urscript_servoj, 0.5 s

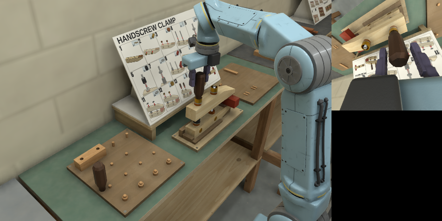R joints 9 8 -12 88 -30 102 141, 456 -136 222, 0 1 -100, 25 97 1, 43. Torso joints 299. Base. Camera 16 562 665, 53 -63 -57, -76 -65 0
servoj([0.1502, 0.1401, -0.2167, 1.5311, -0.5155, 1.7837, 2.4668])
rq_move(103)
set_torso([0.299])
set_base([0.000, 0.000, 0.0000])

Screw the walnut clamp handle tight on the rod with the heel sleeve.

servoj([0.2091, 0.1762, -0.1193, 1.4812, -0.5341, 1.7943, 1.5012])
set_base([0.000, 0.000, -0.0001])
